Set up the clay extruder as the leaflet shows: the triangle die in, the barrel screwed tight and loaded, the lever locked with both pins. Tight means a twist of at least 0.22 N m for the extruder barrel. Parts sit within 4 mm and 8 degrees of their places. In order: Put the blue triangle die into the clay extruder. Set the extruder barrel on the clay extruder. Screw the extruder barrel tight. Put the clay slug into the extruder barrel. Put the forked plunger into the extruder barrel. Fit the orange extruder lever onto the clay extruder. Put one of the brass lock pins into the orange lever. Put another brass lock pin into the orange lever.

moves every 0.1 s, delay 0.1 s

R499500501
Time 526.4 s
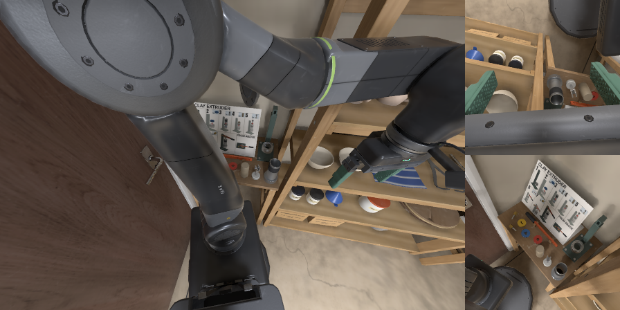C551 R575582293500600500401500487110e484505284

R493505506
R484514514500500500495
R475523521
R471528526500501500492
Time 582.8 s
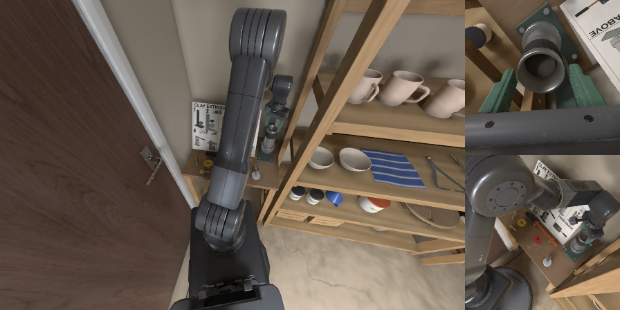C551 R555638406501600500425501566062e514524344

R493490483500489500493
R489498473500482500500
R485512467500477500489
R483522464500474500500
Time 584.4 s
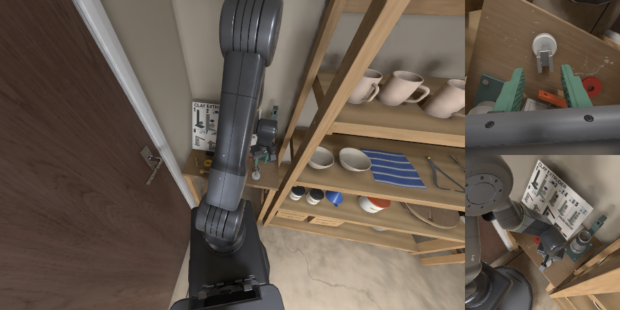C551 R537662366500600500406500467042e510519337

hold
hold
hold
R500500500
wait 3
R497511501
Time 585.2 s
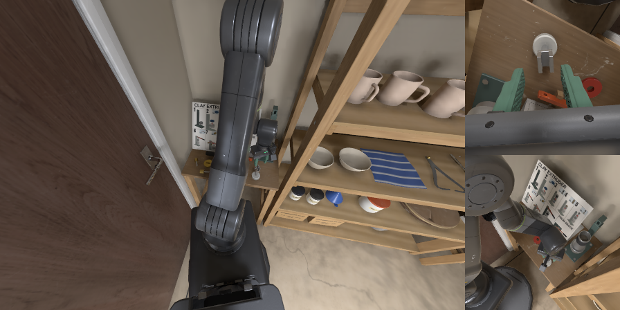C551 R537662366500600500406500467042e510519337

R495522502500501500500
R495527502
R497524500
R499521499
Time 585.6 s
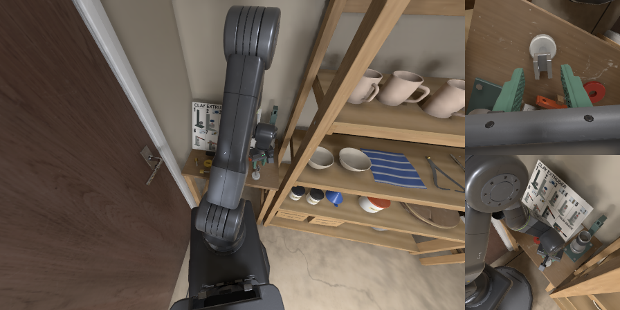C551 R536670367500600500405500468042e512524345

R500516499
R500509499
hold
hold
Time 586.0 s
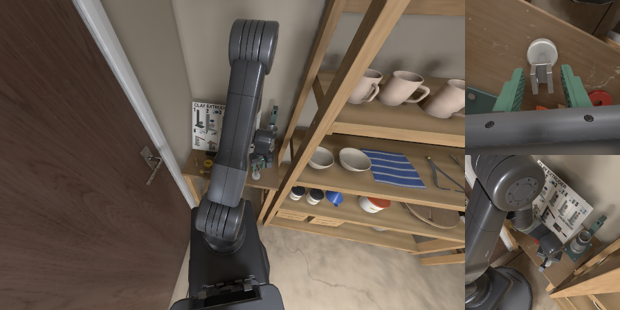C551 R536677367500600500405500468042e514530351

R499499499500500500460
R499499499500500500460
R499500499500500500460
hold
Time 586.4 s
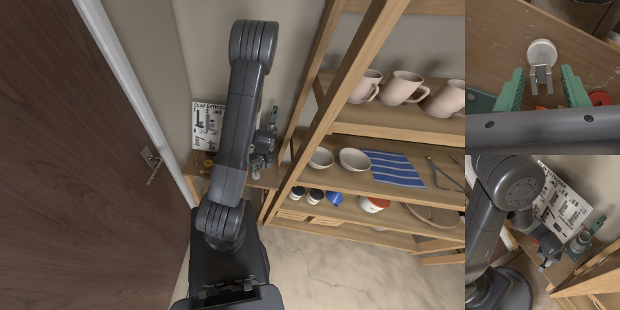C551 R536677367500600500405500468040e514530352

R500499500500500500470
hold
R499499499
hold
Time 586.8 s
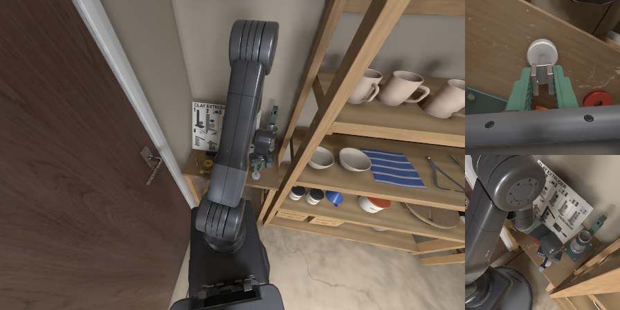C551 R536677367500600500405500468023e514530352

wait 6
R500498499
hold
hold
hold
